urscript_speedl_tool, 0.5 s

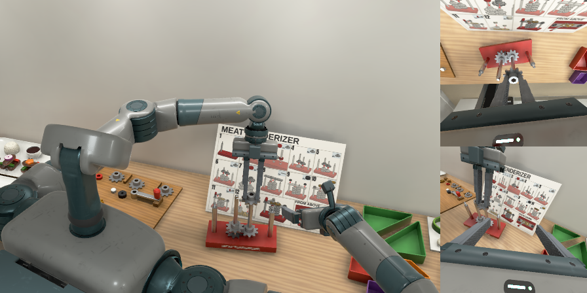R 270 941 1074, -14 54 83, 99 0 17, 128. L 118 978 1177, -3 94 -34, 100 0 -10, 25. Base. Camera 1169, 1 57 82, 100 -2 0

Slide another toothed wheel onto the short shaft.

speedl(in_tool([0.000, 0.000, 0.000, 0.00, 0.00, 0.00]), a=5) # right
rq_move(0) # right
speedl(in_tool([0.010, 0.002, 0.016, 0.00, 0.00, 0.00]), a=5) # left
rq_move(254) # left
set_base([0.000, 0.000, 0.000])
